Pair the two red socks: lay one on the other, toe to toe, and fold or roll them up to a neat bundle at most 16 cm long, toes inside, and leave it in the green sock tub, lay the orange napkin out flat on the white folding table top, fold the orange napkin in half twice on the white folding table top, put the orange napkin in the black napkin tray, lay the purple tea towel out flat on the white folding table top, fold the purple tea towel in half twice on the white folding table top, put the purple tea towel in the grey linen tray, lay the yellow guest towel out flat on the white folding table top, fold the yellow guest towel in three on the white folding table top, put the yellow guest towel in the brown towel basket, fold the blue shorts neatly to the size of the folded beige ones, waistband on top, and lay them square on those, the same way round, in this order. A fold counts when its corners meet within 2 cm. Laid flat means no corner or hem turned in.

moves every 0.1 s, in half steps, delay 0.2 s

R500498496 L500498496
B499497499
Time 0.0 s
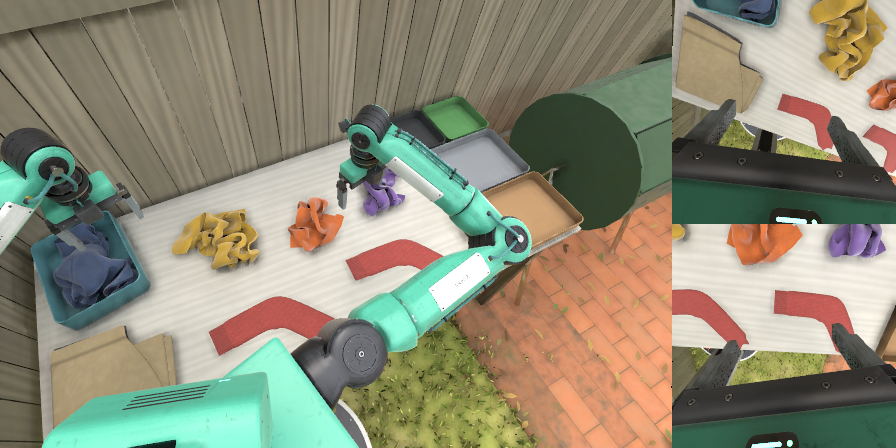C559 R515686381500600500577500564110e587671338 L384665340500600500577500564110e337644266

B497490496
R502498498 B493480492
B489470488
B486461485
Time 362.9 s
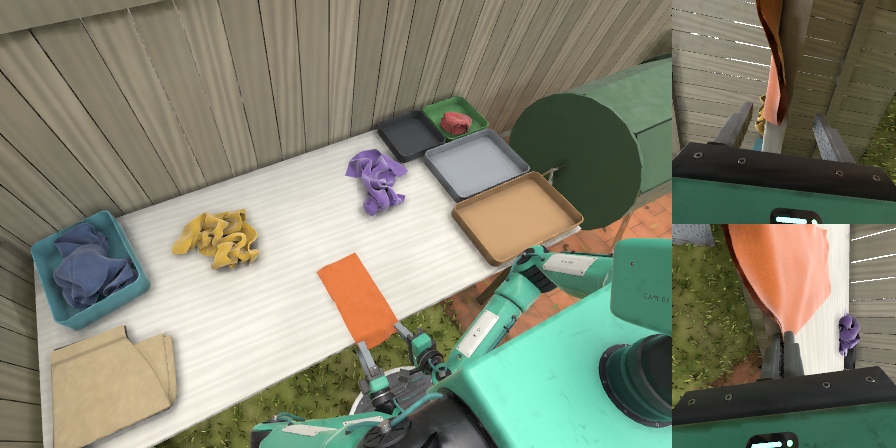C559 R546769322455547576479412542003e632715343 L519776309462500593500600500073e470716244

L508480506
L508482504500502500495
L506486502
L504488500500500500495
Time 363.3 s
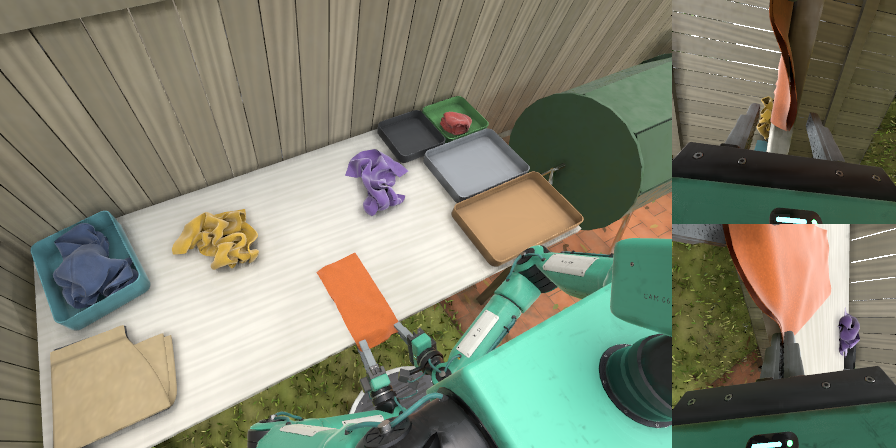C559 R546769322455547576479412542003e632715343 L520773310463500593500600500051e469716244

L502490500
L500490498500500502495
L500490498
L502490496502500500495
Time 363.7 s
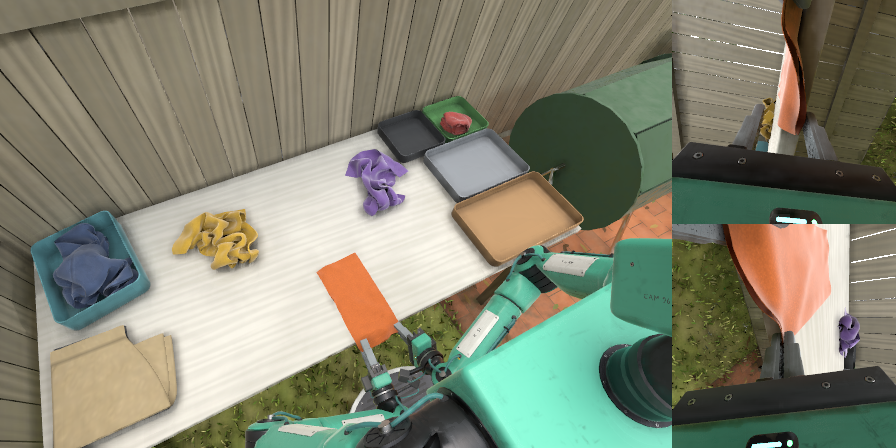C559 R546769322455547576479412542003e632715343 L520771311463500593500600500041e468715245

L502490496
L502492494500500500496e498498488
L502490496
L504490496500500500496
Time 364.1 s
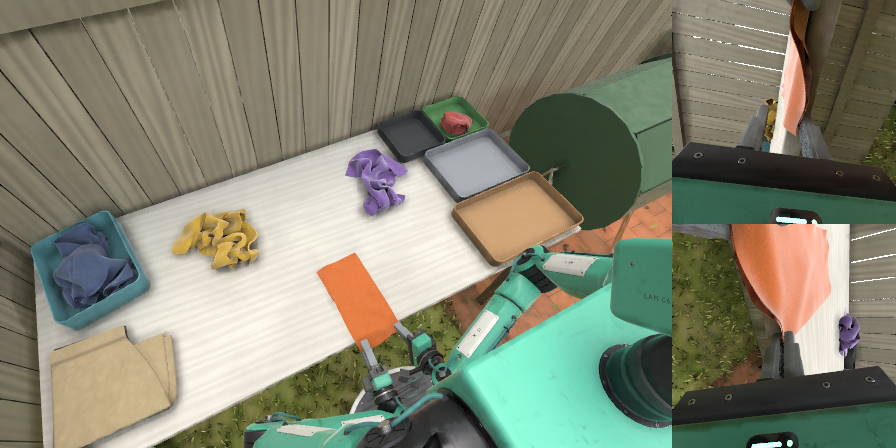C559 R546769322455547576479412542003e632715343 L520769310463500593500600500032e467715244

L504490498
L502492498
hold
hold
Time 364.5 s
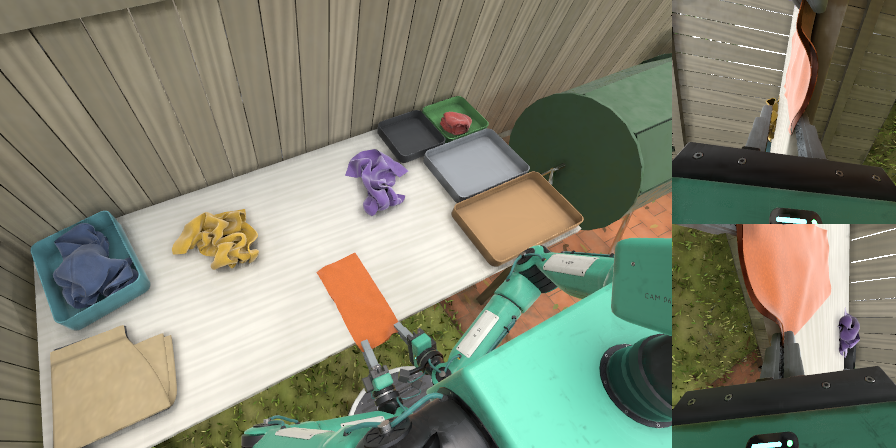C559 R546769322455547576479412542003e632714343 L521767310463500593500600500029e467714243

hold
L502498498500500500493
L502500498
L502504498500500500491
L502506500
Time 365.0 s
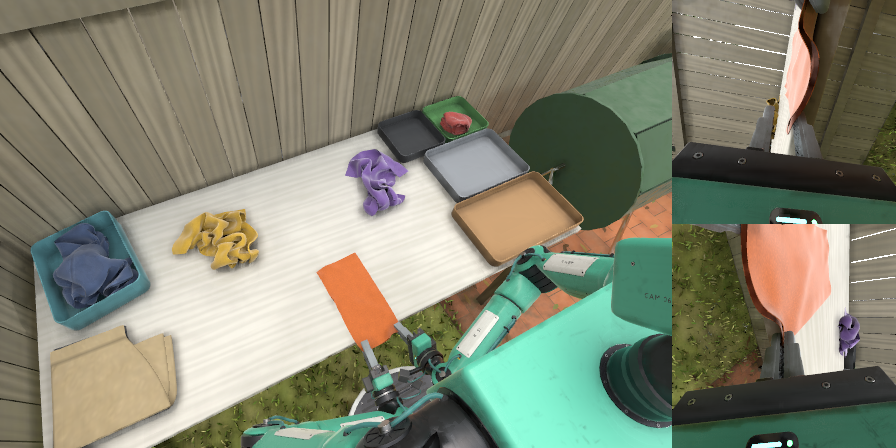C559 R546769322455547576479412542003e632714343 L521767310463500593500600500022e467714242

L502506500500500500494
L500506498
L500506498500500500495
L502506498
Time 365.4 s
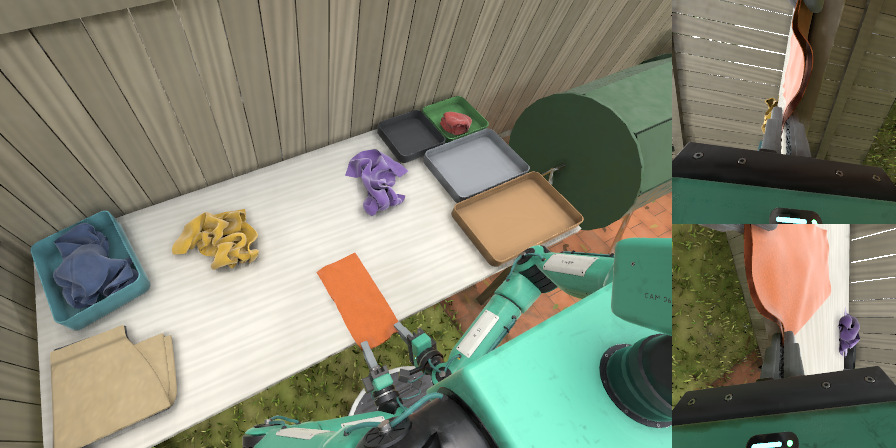C559 R546769322455547576479412542003e632714343 L521768310463500593500600500006e467714242

L502506498
hold
L500498500
hold
